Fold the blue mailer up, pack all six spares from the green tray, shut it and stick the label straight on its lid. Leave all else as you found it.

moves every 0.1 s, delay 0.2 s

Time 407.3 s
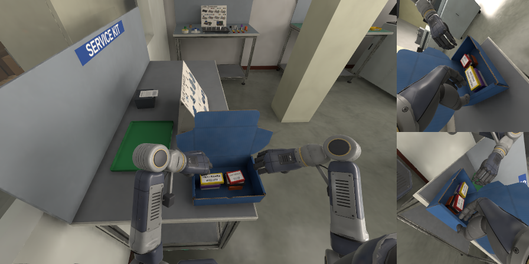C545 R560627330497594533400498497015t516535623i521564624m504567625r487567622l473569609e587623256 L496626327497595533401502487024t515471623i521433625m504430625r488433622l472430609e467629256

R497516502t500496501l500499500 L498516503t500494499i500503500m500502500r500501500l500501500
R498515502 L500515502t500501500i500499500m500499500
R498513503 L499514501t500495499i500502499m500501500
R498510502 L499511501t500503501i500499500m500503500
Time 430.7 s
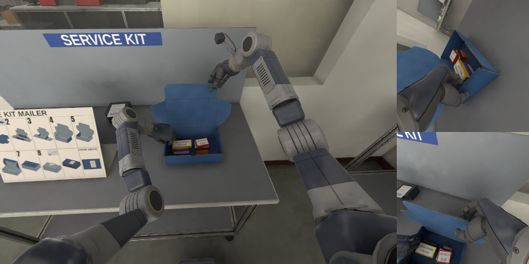C545 R512582403451586489497511599031t515525624i521570625m504572625r488572622l473574609e564572318 L462639375498594534400500495004t515463624i520445625m504444625r487444621l472450608e460611292

hold
Rt500503500i500496500m500496500r500495500l500496500
Rt500504500i500495500m500495500l500495500
Ri500495500m500495500r500495500l500495500
Rt500503500i500495500m500495500r500495500l500495500
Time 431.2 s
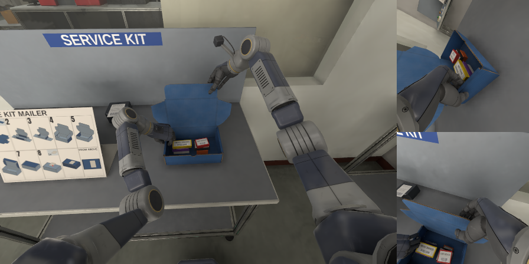C545 R512583403451586489497511599033t515523624i521570625m504571625r488571622l473573609e564573318 L462639375498594534400500495004t515463624i520445625m504444625r487444621l472450608e460611292

Rt500503500i500495500m500495500r500495500l500495500
Rt500503500i500495500m500495500r500495500l500495500
Rt500504500i500495500m500494500r500495500l500495500
Rt500504500i500495500m500494500r500495500l500495500
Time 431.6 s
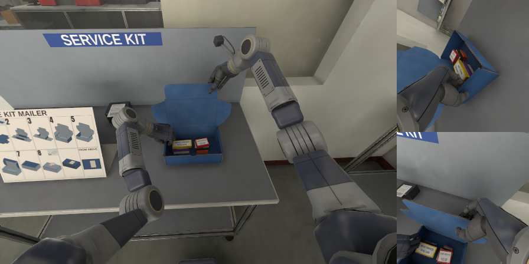C545 R512583403451586489497511599022t515527624i521563625m504564626r488564622l473566609e564573318 L462639375498594534400500495004t515463624i520445625m504444625r487444621l472450608e460611292

Rt500504500i500495500m500494500r500494500l500495500
Rt500504501i500494500m500494500r500494500l500495500
Rt500504501i500494500m500494500r500494500l500495500
Rt500505500i500495500m500495500r500495500l500495500
